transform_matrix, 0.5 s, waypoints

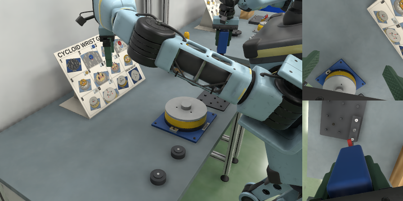R 398 -356 219, 0 -1 -100, 91 41 0, 42. L 618 188 301, 0 0 -100, 60 -80 0, 110. Base. Camera 12 855 688, 46 -70 -54, -84 -54 0
right matrix: -0.415 0.910 0.002 0.398 0.910 0.415 -0.006 -0.356 -0.006 -0.001 -1.000 0.219; gripper: 0.042
left matrix: 0.801 0.599 0.000 0.618 0.599 -0.801 -0.004 0.188 -0.003 0.004 -1.000 0.301; gripper: 0.110
base: 0.000 0.000 0.000

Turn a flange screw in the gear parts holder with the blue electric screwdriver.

right matrix: -0.414 0.910 0.002 0.398 0.910 0.414 -0.006 -0.356 -0.006 -0.001 -1.000 0.229; gripper: 0.032
left matrix: 0.801 0.599 0.000 0.618 0.599 -0.801 -0.005 0.188 -0.002 0.004 -1.000 0.302
